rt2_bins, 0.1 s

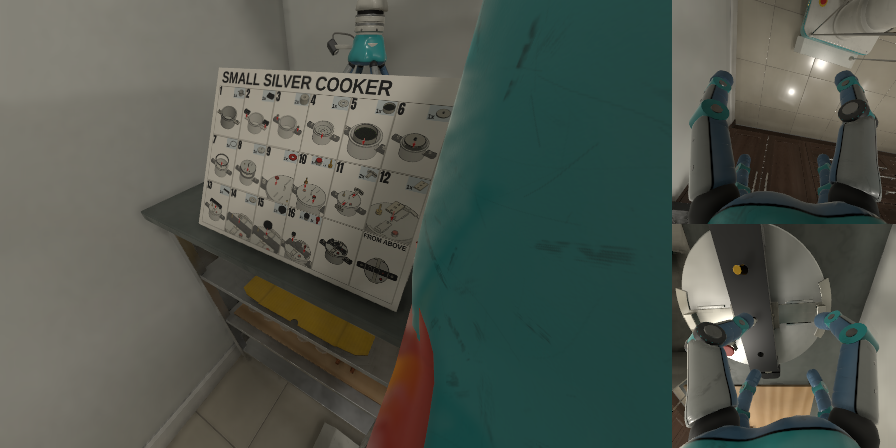R 365 -637 190, 0 0 -100, -69 -72 0, 87, tips 0 -50 123, 50 0 123, 0 50 123, -50 0 123. L 302 298 150, 0 0 -100, -50 -87 0, 126, tips 0 73 123, 73 0 123, 0 -73 123, -73 0 123. Base. Head -60 38. Camera 119 -75 292, 39 -68 -62, -87 -50 0

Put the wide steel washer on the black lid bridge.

0 126 124 128 128 128 125 79 128 128 128 128 128 128 128 128 128 128 128 128 128 128 128 128 128 128 0 128 128 128 128 128 128 128 128 128 128 128 128 128 128 128 128 128
